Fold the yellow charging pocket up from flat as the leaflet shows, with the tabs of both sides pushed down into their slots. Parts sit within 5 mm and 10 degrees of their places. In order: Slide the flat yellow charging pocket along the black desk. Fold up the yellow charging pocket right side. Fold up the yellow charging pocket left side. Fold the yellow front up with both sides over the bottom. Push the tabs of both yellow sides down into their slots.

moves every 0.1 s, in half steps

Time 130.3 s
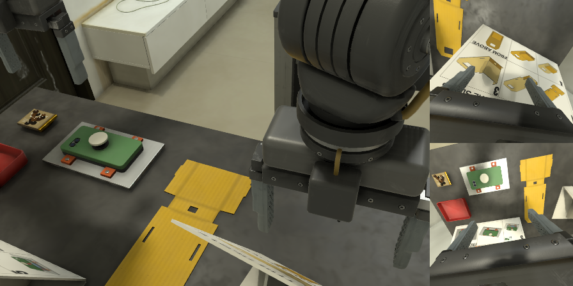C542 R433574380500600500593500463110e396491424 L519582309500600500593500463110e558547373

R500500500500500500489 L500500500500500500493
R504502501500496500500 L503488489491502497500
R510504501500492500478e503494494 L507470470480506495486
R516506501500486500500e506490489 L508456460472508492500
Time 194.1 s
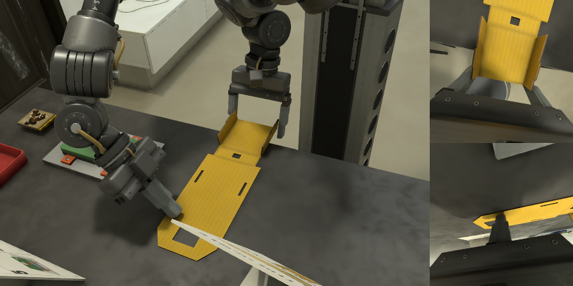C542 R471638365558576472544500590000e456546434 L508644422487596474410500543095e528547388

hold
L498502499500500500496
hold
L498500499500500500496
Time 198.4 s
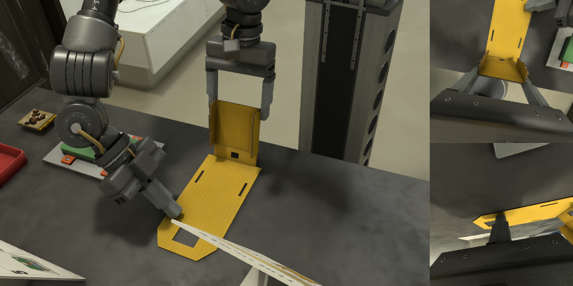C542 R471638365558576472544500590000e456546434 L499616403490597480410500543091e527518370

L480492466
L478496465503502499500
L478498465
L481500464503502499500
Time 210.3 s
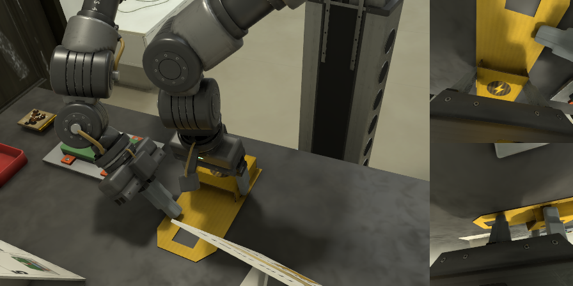C542 R471638365558576472544500590000e456547434 L489638381510597520411500545091e531533372

L499504497504500497500
L499504497504500497500
L499504497504500497500
L499506497
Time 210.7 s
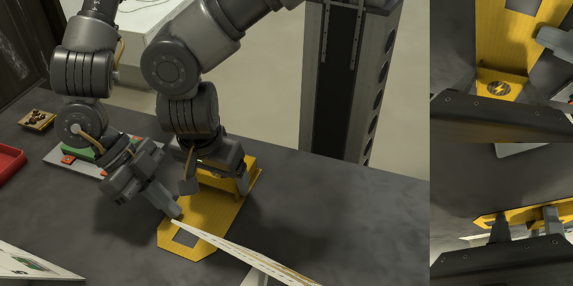C542 R471638365558576472544500590000e456547434 L489638381511597523411500545091e530533373

L499506497504500497500
hold
hold
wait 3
R501518503 L499504497497500501500
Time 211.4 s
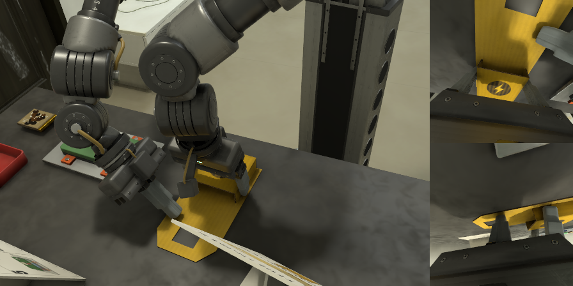C542 R471638365558576472544500590000e456547434 L489638381512596524411500545091e529534374

L499502497
L499502497497500501500
R501516503 L499502497497500501500
L499502497497500501500
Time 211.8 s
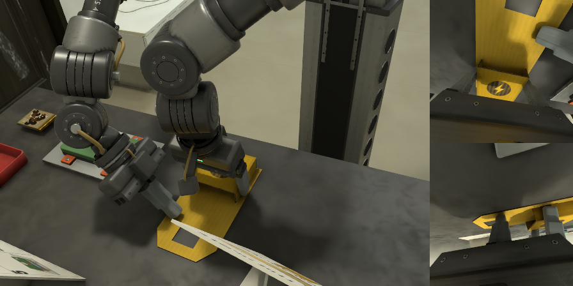C542 R471638365558576472544500590000e457547434 L489638381511597522411500545091e530533373

L499502497497500501500
hold
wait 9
L498500499
hold
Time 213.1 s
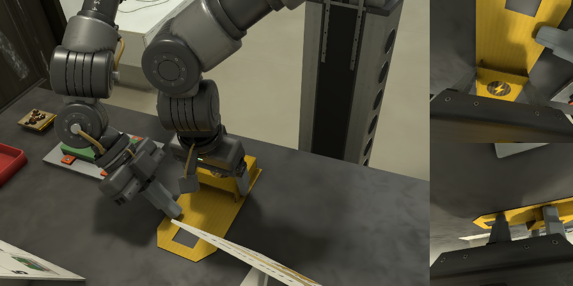C542 R471638365558576472544500590000e456547434 L489638381510597521411500545091e531533372

L500500500500500500500
hold
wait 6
L498504499500500500514
L498504499500500500511
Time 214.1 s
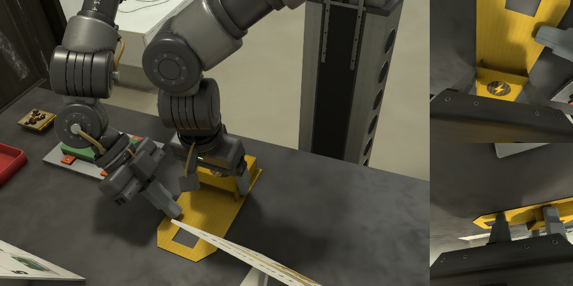C542 R471638365558576472543500590000e456547434 L489638381510597520411500545091e531533372

hold
hold
hold
L499502497
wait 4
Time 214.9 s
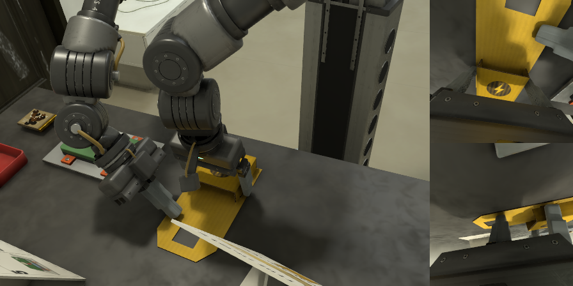C542 R471638365558576472544500590000e456547434 L489638381510597520411500545102e531533372

L499498497
L499492497497500501500
L499486497496500503500
L499482497495500502500
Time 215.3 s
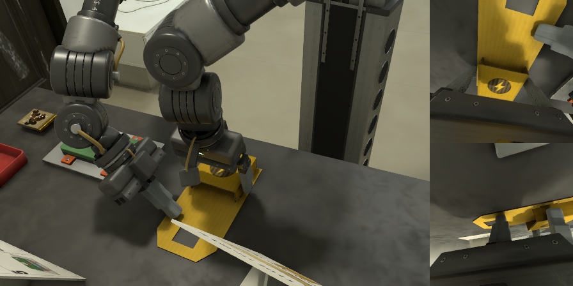C542 R471638365558576472544500590000e456547434 L489636381509598518411500545102e532531370

L499480497495500502500
L500482500495500504500
L503482499495500504500
L503478499495500502500
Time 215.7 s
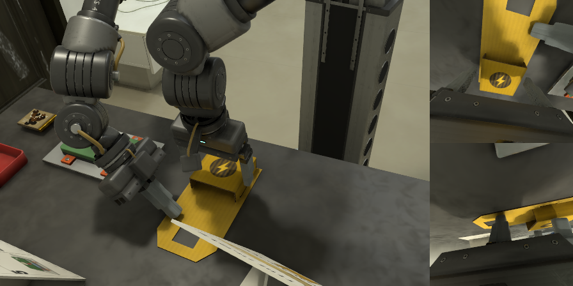C542 R471638365558576472544500590000e456547434 L490631382507599514411500545102e534528365

L504478500494500503503
L508478502491500504500
L512476502490500506505
L519476504490500506500
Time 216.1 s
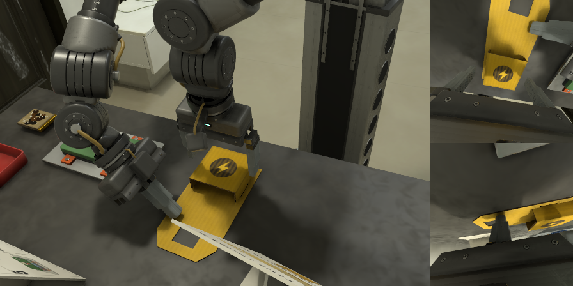C542 R471638365558576472544500590000e456547434 L492626382503600507411500545107e537524361

L525476505490500506503
L527474508488500505500
L521480507491500504500
L511490501
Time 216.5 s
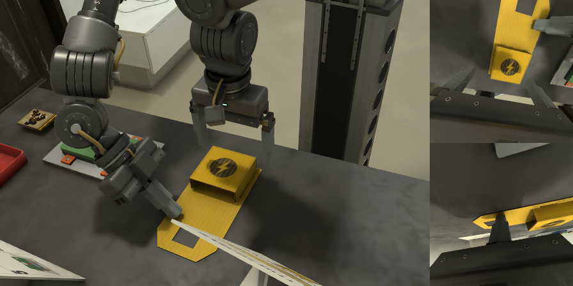C542 R471638365558576472544500590000e456547434 L497621384499600500411500545110e541520357

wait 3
L498502499
hold
L498502499
L498504499
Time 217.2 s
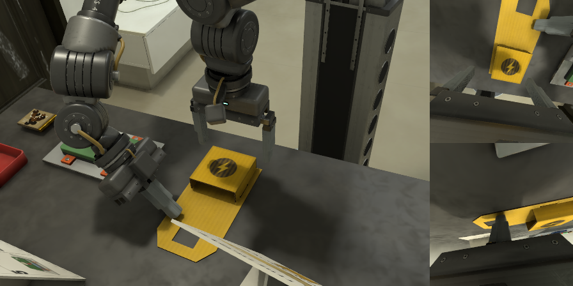C542 R471638364558576472544500590000e456547434 L497621384500600500411500545110e541520356

hold
L497502498
hold
hold
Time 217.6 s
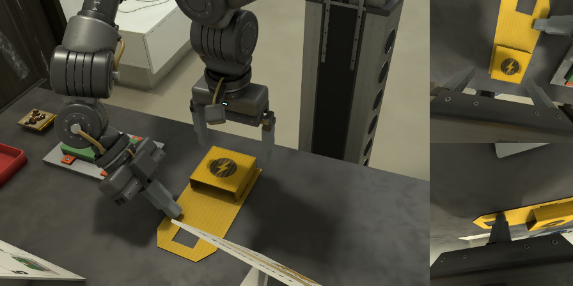C542 R471638364558576472544500590000e456547434 L497621384500600500411500545110e541520357

L499502497501500498497
L495506497
L491508495500500500497
L490510497
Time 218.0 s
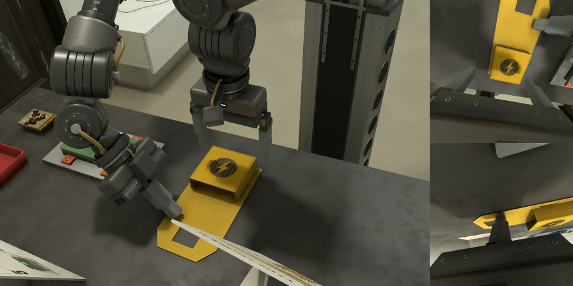C542 R471638364558576472544500590000e456547434 L496622384500600500411500545105e540521357

L490508497500500500497
L490510497
L490510494500500500497
L490510494
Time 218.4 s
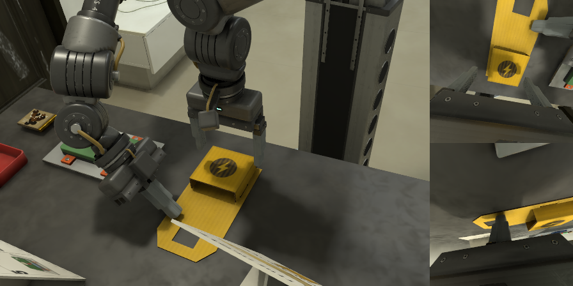C542 R471638364558576472544500590000e456547434 L494624384500600500411500545099e539522358

L490510494500500500497
L490510497
L490510497500500500497
L491510495
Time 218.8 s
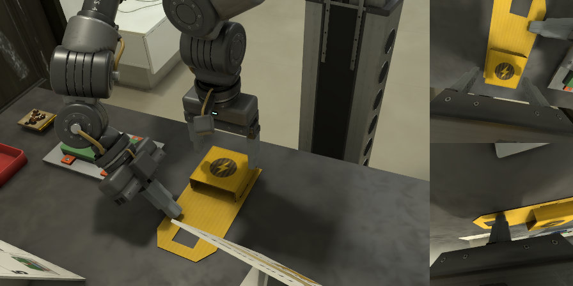C542 R471638364558576472544500590000e456547434 L493625383500600500411500545093e538523360

L491512495500500500497
L491512495
L491512495500500500497
L491512495
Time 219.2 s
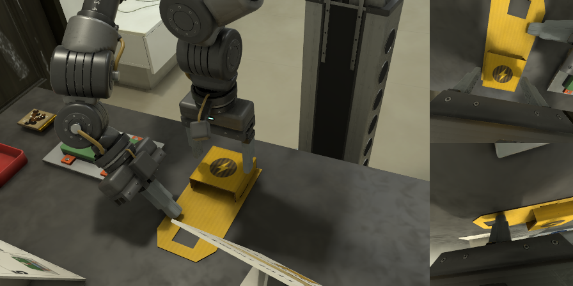C542 R471638364558576472544500590000e456547434 L491627383500600500411500545087e537524361

L493514496501500498497
L493512496
L495512497502500501497
L495512497
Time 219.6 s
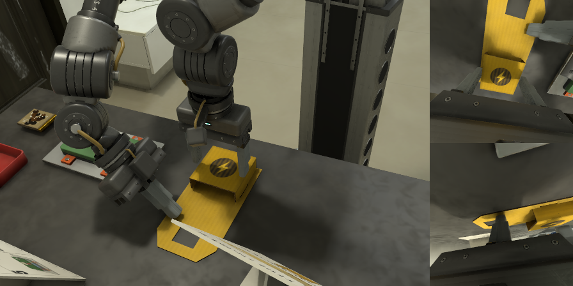C542 R471638364558576472544500590000e456547434 L490629383500600500411500545081e536526363

L497514496500500500497
L497514496
L497512496
L497510496
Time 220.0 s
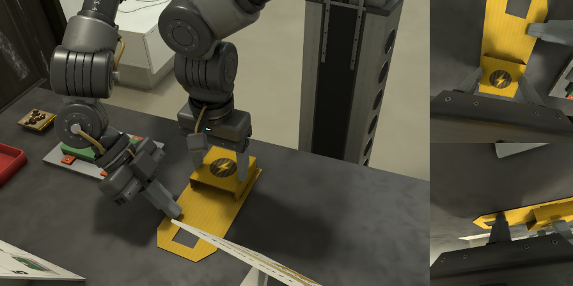C542 R471638364558576472544500590000e456547434 L490632382500600500411500545078e536527364

hold
hold
L497504498
hold
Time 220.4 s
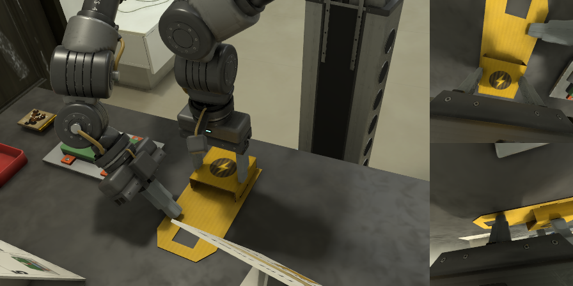C542 R471638364558576472544500590000e456547434 L490633382500600500411500545078e536528364

L498506499
hold
hold
L499506497
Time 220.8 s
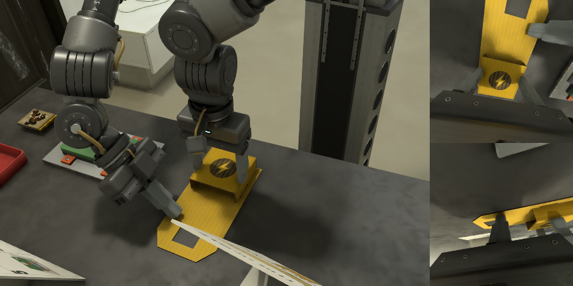C542 R471638364558576472544500590000e456547434 L490633382500600500411500545078e536528364

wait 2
L499506497
L498508499
hold
L499502497
R501518503502500501500
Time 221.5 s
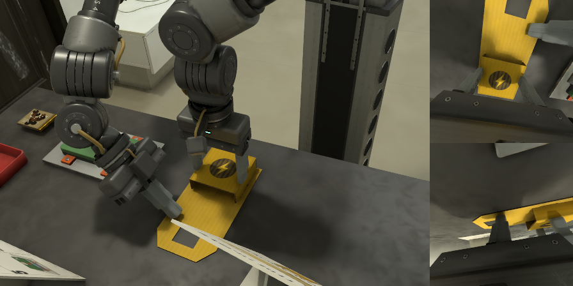C542 R471638364558576472544500590000e456547434 L490633382500600500411500545078e536528364

hold
hold
hold
hold
L497496498
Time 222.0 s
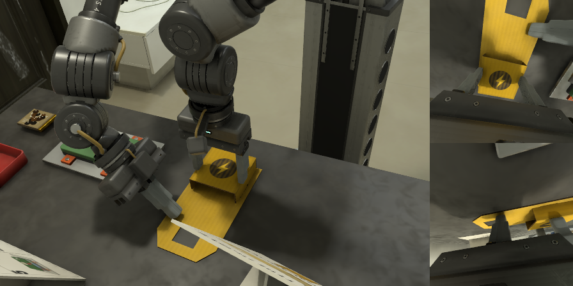C542 R471638364559576472543500590000e457547434 L490633382500600500411500545078e536528364

L497490498
L497486498
L499484497
R501516503 L501480498501500503500
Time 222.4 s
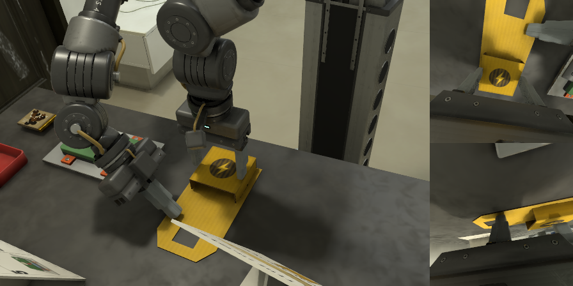C542 R471638364559576472543500590000e457547434 L489630383500600500411500545078e536526363

L506480497503500504503
L514480496504500505500
L519478495504500505506
L526476494503500506500
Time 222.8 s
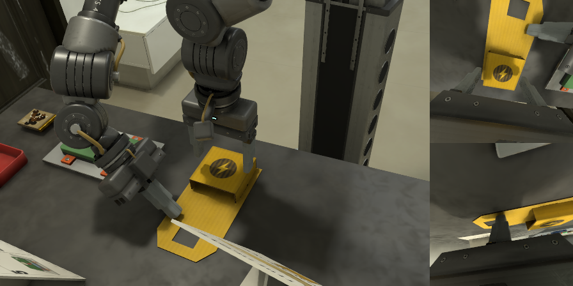C542 R471638364559576472543500590000e457547434 L492625382496600502411496545084e541523358

L531476494503500506505
L537474495505500507500
L543472497506500506506
L550470496504500505500
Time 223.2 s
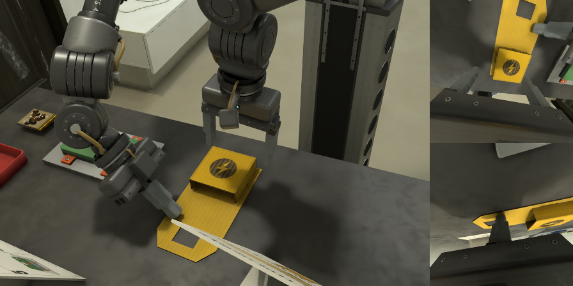C542 R471638364559576472543500590000e457547434 L500619382491600504411490545095e551520350

L556470495504500505507
L558470494504500505500
L563470494504500505508
L567468494503500506500e571476467
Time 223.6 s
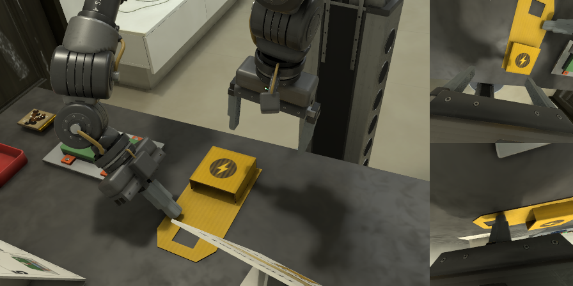C542 R471638364559576472543500590000e457547434 L512612381487599506412486545110e564516342

L566468493503500506500e572474469
L544480495
hold
hold
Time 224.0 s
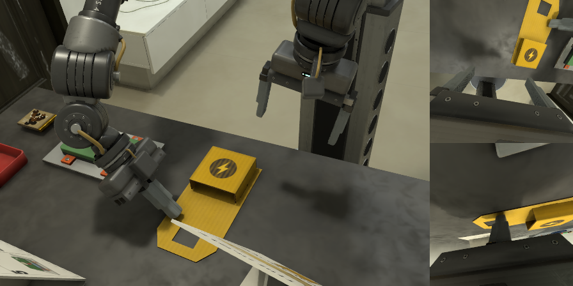C542 R471638364558576472543500590000e457547434 L522608381484598507412482544110e574513338

hold
R501518503
hold
R501516503 L498502495
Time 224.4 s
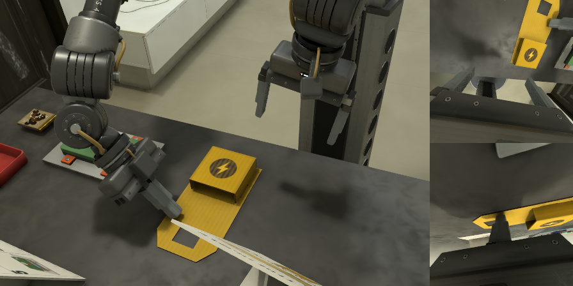C542 R471638364559576472543500590000e457547434 L522608381484598508412483544110e573513338

hold
L498502495
hold
hold
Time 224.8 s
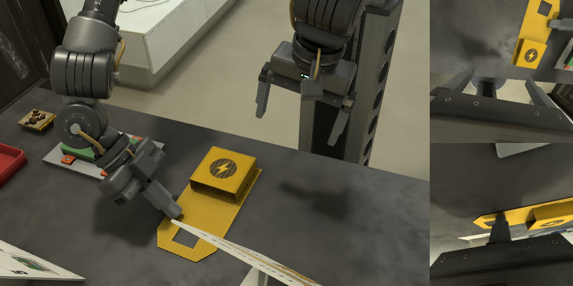C542 R471638364559576472543500590000e457547434 L522608380484598508412483544110e574513338

hold
R501508503
R503496504
R503486504
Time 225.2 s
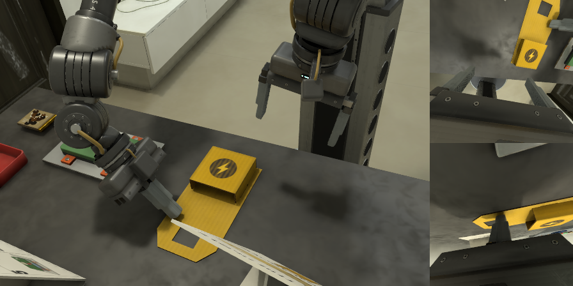C542 R471638365558576472544500590000e454546435 L522608380484598508412483544110e574513338

R501472503501500503514
R499464506501500503509
R497458510503500506526
R494456515503502506500
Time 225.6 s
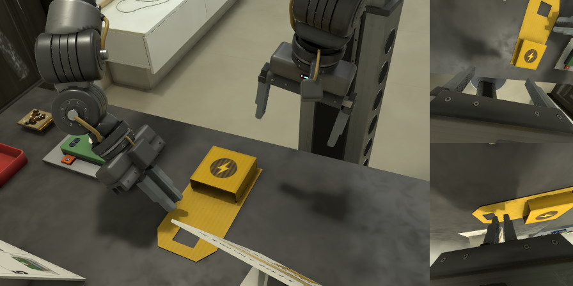C542 R471632366556578473544500590010e444539437 L522608380484598508412483544110e574513338

R490452517503502506534
R488454525503502506500
R491454529505500507534
R490458534505500507500
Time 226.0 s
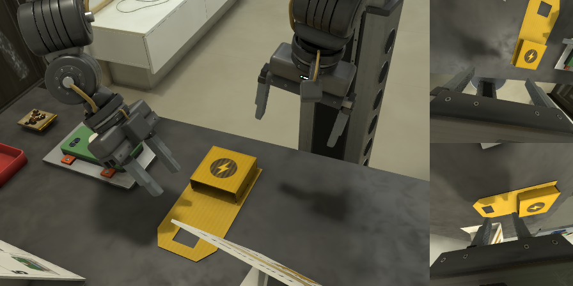C542 R469622370551582474545500589052e432531443 L522608380484598508412483544110e574513338

R491462536505500507519
R491466541505500507500
R490464543505500507514
R488466550505500507500
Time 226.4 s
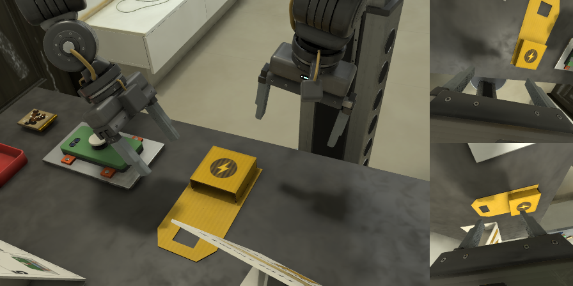C542 R467614378546585476546500589085e424524449 L522608380484598508412483544110e574513338

R489466553504498509513
R487466559504498509500
R485466563505500507513
R484468569505500507500
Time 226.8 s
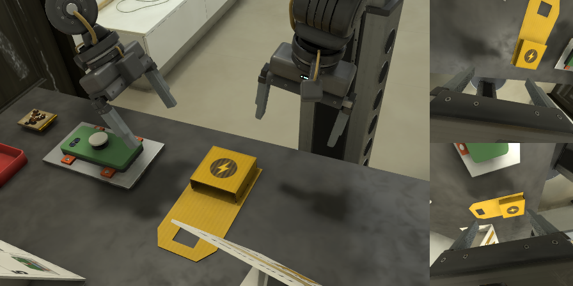C542 R464607390541589479545501589110e416518458 L522608380484598508412483544110e574513338

R485470567505500507500
R491482545
hold
hold
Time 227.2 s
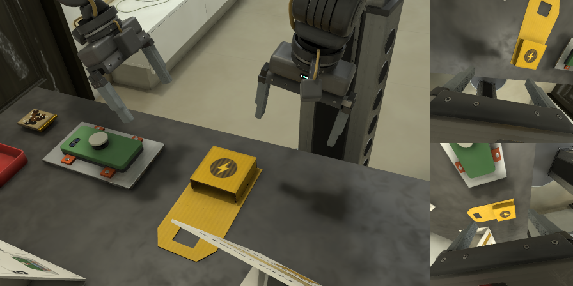C542 R462603400538590480546501589110e412514464 L522608380484598508412483544110e574513338

hold
R500500500502500501500
hold
hold
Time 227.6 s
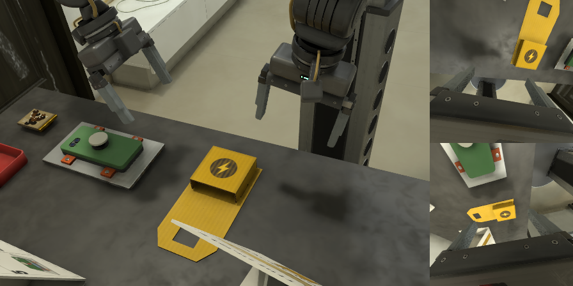C542 R462603400537591481545500589110e412514464 L522608380484598508412483544110e574513338

hold
hold
hold
hold
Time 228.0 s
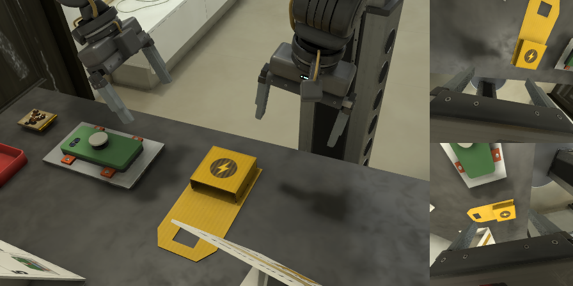C542 R462603400537591481545500589110e412514464 L522608380484598508412483544110e574513338

hold
hold
hold
hold
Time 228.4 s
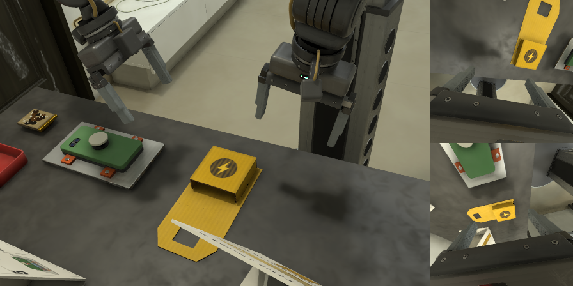C542 R462603400537591481545500589110e412514464 L522608380484598508412483544110e574513338

hold
hold
hold
hold
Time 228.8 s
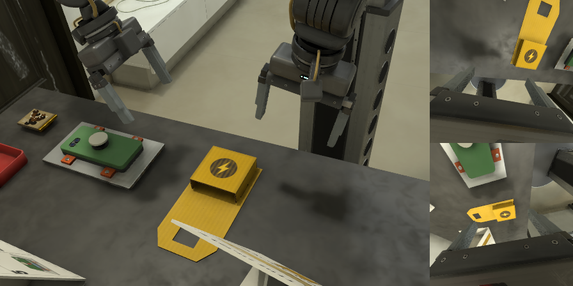C542 R462603400537591481545500589110e412514464 L522608380484598508412483544110e574513338

done
